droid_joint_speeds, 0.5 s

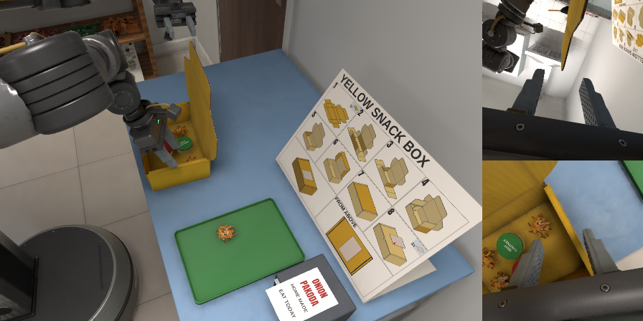R joints 108 7 -116 105 -70 -9 23, 551 -101 907, 35 -10 -93, -28 -96 0, 50. L joints 71 37 -59 62 -52 59 48, 651 174 1062, 1 -100 0, 100 1 -9, 45. Torso joints 690. Base. Camera 543 -664 1528, 20 61 -77, 95 -31 0

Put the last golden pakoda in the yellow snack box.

[0.02, 0.44, -0.13, -0.07, 0.07, 0.09, -0.15, 0.55, 0.00, 0.00, 0.00, 0.00, 0.00, 0.00, 0.00, 0.59, -0.001, 0.000, 0.000, 0.000]
